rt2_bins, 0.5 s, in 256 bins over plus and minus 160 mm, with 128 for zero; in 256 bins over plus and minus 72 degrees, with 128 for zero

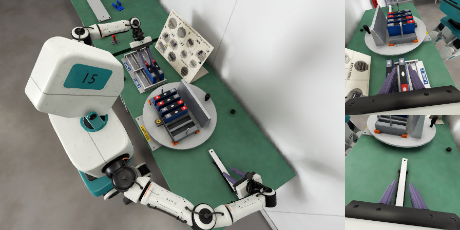R 495 -477 72, 7 57 -82, 99 -11 0, 44. L 505 316 132, -6 -64 -76, -99 10 0, 40. Base. Camera 106 -384 1096, 30 31 -90, 81 -59 6

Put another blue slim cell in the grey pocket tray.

0 128 128 128 128 128 128 168 129 128 102 128 129 126 176 128 128 128
